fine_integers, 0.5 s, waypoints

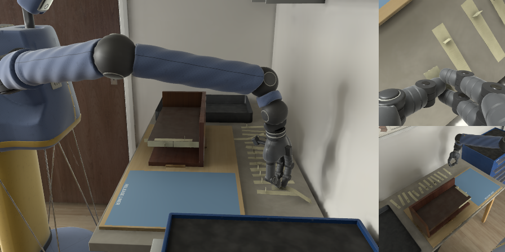R 1039 -413 77, 16 18 -97, 63 74 24, 0, tips 0 -6 176, 15 6 178, -15 5 178. Base. Camera 815 -1462 649, -6 94 -34, 100 7 0
103927,-41296,7699,10515,28479,3413,0,0,-622,17591,1517,610,17760,-1517,522,17770,0,0,0

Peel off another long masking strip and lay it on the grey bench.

100688,-41274,3580,10964,29725,2743,0,0,-458,17535,1517,599,17655,-1517,145,17621,3,3,3
